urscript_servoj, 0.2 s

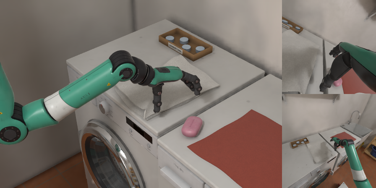R joints 23 0 117 6 -64 -7, 615 -181 85, 26 -7 -96, 93 -27 27, 119, tips 21 -14 152, 30 129 154, 5 129 154. Camera -152 -1028 962, 48 64 -60, 79 -62 -4
servoj([0.4034, -0.0059, 2.0364, 0.1066, -1.1193, -0.1206])
rq_move(0)
set_thumb([0.021, -0.014, 0.152])
set_index([0.030, 0.129, 0.154])
set_middle([0.005, 0.129, 0.154])

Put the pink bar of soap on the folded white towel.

servoj([0.3857, 0.0105, 2.0346, 0.0194, -1.1513, -0.0113])
rq_move(7)
set_thumb([0.021, -0.008, 0.154])
set_index([0.030, 0.127, 0.155])
set_middle([0.005, 0.128, 0.155])
